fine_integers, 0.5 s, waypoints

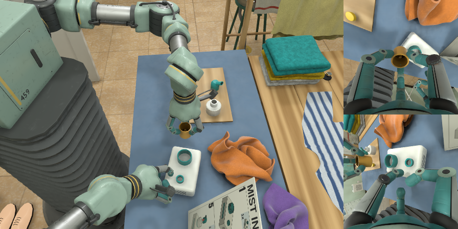R 518 -72 908, 37 64 -67, -34 -58 -74, 9, tips 0 0 147, 16 9 108, -16 9 108. L 529 74 951, 0 0 -100, 94 -34 0, 33, tips 0 23 146, 22 -13 146, -22 -13 146. Base. Camera 663 -376 1636, -22 57 -79, 95 29 -6
51808,-7158,90783,-22365,6032,-2698,938,0,-16,14680,1645,941,10812,-1640,950,10846,52910,7385,95069,-25721,-18035,5,3283,0,2270,14630,2197,-1274,14623,-2168,-1272,14600,0,0,0

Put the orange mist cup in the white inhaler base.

51801,-7197,90781,-22376,6027,-2700,1013,0,-19,14677,1660,986,10775,-1651,955,10839,54124,1437,92713,-25769,-18049,-15,1786,0,748,13979,460,-131,13721,-339,-214,13658,21,-10,-3
